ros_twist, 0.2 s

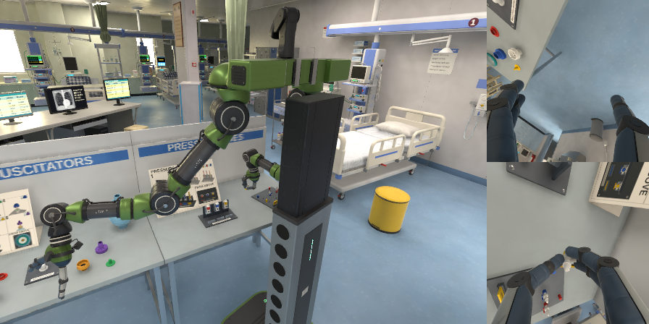R 466 -249 909, 46 -4 -89, 88 13 46, 6, tips 0 -13 144, 12 5 145, -12 16 147. L 320 820 987, 18 44 -88, -89 -30 -34, 126, tips 0 75 145, 12 -73 147, -12 -73 147. Base. Camera -603 794 1717, 67 -63 -39, -68 -73 2

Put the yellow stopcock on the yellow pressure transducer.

right_twist: {linear: {x: 0.015, y: 0.150, z: 0.030}, angular: {x: -0.68, y: -0.23, z: 1.56}}
right_gripper: {position: 0.000}
right_thumb: {thumb_x: 0.000, thumb_y: 0.000, thumb_z: 0.000}
right_index: {index_x: 0.000, index_y: 0.000, index_z: 0.000}
right_middle: {middle_x: 0.000, middle_y: -0.006, middle_z: -0.004}
left_twist: {linear: {x: 0.000, y: 0.000, z: 0.000}, angular: {x: 0.00, y: 0.00, z: 0.00}}
left_gripper: {position: 0.126}
left_thumb: {thumb_x: 0.000, thumb_y: 0.000, thumb_z: 0.000}
left_index: {index_x: 0.000, index_y: 0.000, index_z: 0.000}
left_middle: {middle_x: 0.000, middle_y: 0.000, middle_z: 0.000}
cmd_vel: {linear: {x: 0.000, y: 0.000}, angular: {z: 0.00}}
